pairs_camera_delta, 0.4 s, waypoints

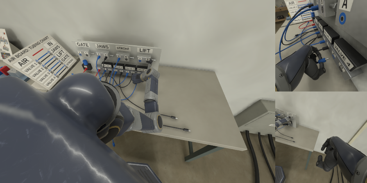R 571 321 48, -28 31 91, 30 -87 39, 10, tips 17 29 106, 18 64 108, 6 44 74, -10 40 66, -21 39 59. L 4 -96 883, 10 20 98, 98 14 -13, 2, tips 18 -34 106, 20 -57 107, 7 -45 63, -10 -43 56, -22 -42 51. Base. Head 50 50. Camera 1515, 0 -64 -77

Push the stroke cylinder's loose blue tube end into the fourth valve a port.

R: position x=+0 y=+1 z=+0 grip=-1 thumb thumb_x=+0 thumb_y=+1 thumb_z=-1 index index_x=+0 index_y=+0 index_z=+0 middle middle_x=+0 middle_y=+0 middle_z=+0 ring ring_x=+0 ring_y=+0 ring_z=+0 little little_x=+0 little_y=+1 little_z=-1 | L: position x=+0 y=-2 z=+3 rotation rx=+0.0 ry=+0.0 rz=+0.1 grip=-2 thumb thumb_x=+2 thumb_y=-10 thumb_z=-5 index index_x=+0 index_y=+10 index_z=-6 middle middle_x=+0 middle_y=+0 middle_z=+0 ring ring_x=+0 ring_y=+1 ring_z=+0 little little_x=+1 little_y=+0 little_z=+0 | base forward=+0 left=+0 turn_left=+0.0 | head pan=-0.1 tilt=+0.0
